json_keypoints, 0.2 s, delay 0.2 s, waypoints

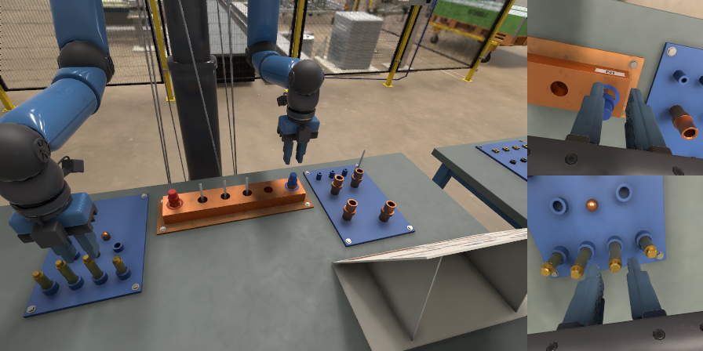R 570 -247 104, 0 0 -100, -1 100 0, 28. L 372 234 104, 0 -1 -100, -1 100 -1, 26. Base. Camera 912 -15 539, -72 22 -65, 25 97 5
{"right": {"points": [569.7, -247.1, 223.7, 569.9, -270.5, 103.6, 569.3, -222.9, 103.8]}, "left": {"points": [371.2, 235.1, 224.3, 371.3, 257.1, 104.1, 371.9, 211.1, 104.5]}, "base": [0.0, 0.0, 0.000]}

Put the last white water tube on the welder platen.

{"right": {"points": [569.0, -246.4, 224.0, 569.7, -270.2, 104.0, 569.1, -222.5, 104.0]}, "left": {"points": [365.7, 378.1, 228.6, 365.5, 401.3, 108.6, 366.0, 355.4, 108.5]}, "base": [0.0, -0.1, 0.000]}
